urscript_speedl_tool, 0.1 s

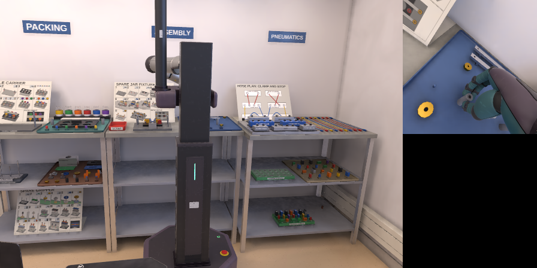R -16 430 2037, 0 100 0, -15 0 99, 7, tips 14 36 124, 24 58 126, 6 57 125, -10 41 57, -21 41 51. Base. Camera 472, 1 25 97, 100 -3 0

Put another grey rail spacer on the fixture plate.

speedl(in_tool([-0.001, -0.001, -0.011, 0.00, 0.00, 0.00]), a=5)
rq_move(255)
set_thumb([0.000, 0.000, 0.000])
set_index([0.000, 0.000, 0.000])
set_middle([0.000, 0.000, 0.000])
set_ring([0.000, 0.000, 0.000])
set_little([0.000, 0.000, 0.000])
set_base([0.000, 0.000, 0.00])
